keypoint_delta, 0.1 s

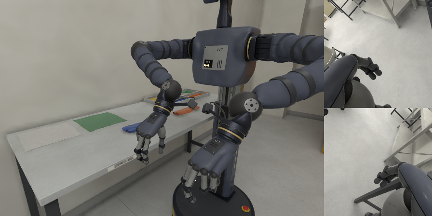R -30 314 518, 0 100 0, -68 0 -73, 57, tips 14 11 125, 24 83 125, 6 83 125, -10 40 66, -22 39 60. L 97 314 363, 0 100 0, 86 0 52, 58, tips 15 -10 124, 24 -83 125, 6 -84 126, -10 -40 66, -21 -39 60. Base. Camera 1211, 0 29 96, 100 0 0

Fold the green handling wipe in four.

R499501499504499504498500497t500500500i500499500m500499500r500500500l500500499 L499501499497499498504499503t500500500i500500500m500500500r500500500l500500500 B521500500
